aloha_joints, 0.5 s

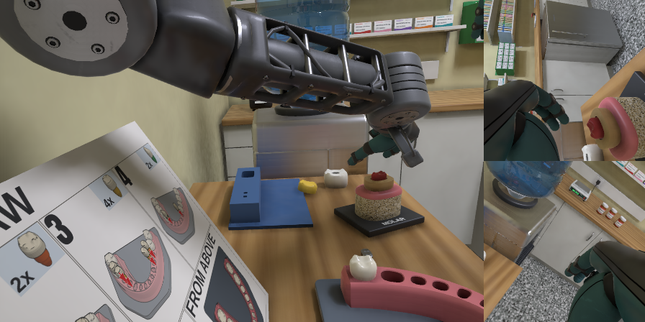R joints 30 19 -26 105 13 -90 29, 590 -160 344, 0 0 -100, 100 0 0, 96, tips 15 -12 123, 21 106 124, 4 106 125, -13 107 122. L joints 36 25 -76 86 -20 -43 20, 580 47 141, 67 33 -67, -50 87 -6, 67, tips 15 -6 124, 23 -88 126, 6 -88 125, -10 -40 66. Torso joints 577. Base. Camera -13 237 323, 95 9 -29, 7 -99 -8
[0.622, 0.440, -1.327, 1.494, -0.343, -0.748, 0.355, 0.70, 0.015, -0.006, 0.124, 0.023, -0.088, 0.126, 0.006, -0.088, 0.125, -0.010, -0.040, 0.066, 0.526, 0.325, -0.455, 1.832, 0.235, -1.575, 0.506, 1.00, 0.015, -0.012, 0.123, 0.021, 0.106, 0.124, 0.004, 0.106, 0.125, -0.013, 0.107, 0.122, 0.577, 0.000, 0.000, 0.000]

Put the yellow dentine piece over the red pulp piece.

[0.568, 0.479, -1.215, 1.568, -0.203, -0.914, 0.493, 0.62, 0.015, -0.011, 0.124, 0.024, -0.086, 0.125, 0.006, -0.085, 0.125, -0.010, -0.040, 0.066, 0.525, 0.325, -0.455, 1.832, 0.234, -1.575, 0.506, 1.00, 0.015, -0.012, 0.123, 0.021, 0.106, 0.124, 0.004, 0.106, 0.125, -0.013, 0.107, 0.122, 0.578, 0.000, 0.000, 0.000]
